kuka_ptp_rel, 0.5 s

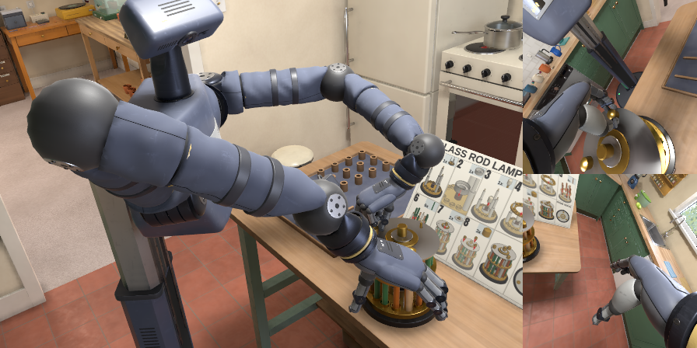R joints 6 135 -21 133 87 -22 49, 414 -372 340, 0 0 -100, 100 0 0, 96, tips 15 -12 123, 21 106 124, 4 106 125, -13 107 122, -28 104 102. L joints 90 9 -105 72 -52 93 62, 448 7 203, 0 0 -100, 100 4 0, 14, tips 15 -31 124, 24 -59 125, 7 -60 125, -10 -43 56, -22 -41 51. Torso joints 779. Base. Camera 286 -917 892, -8 87 -49, 99 3 -11

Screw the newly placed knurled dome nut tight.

R: PTP_REL {A1 -0.16, A2 -0.05, A3 0.13, A4 -0.05, A5 -0.14, A6 -0.01, A7 0.17}
L: PTP_REL {A1 0.08, A2 -0.46, A3 -0.05, A4 0.02, A5 -0.56, A6 0.85, A7 -1.83}
L: GRIP(0.1)
L: SET_thumb({thumb_x -0.4, thumb_y 4.1, thumb_z 1.5})
L: SET_index({index_x 1.1, index_y -1.7, index_z 0.9})
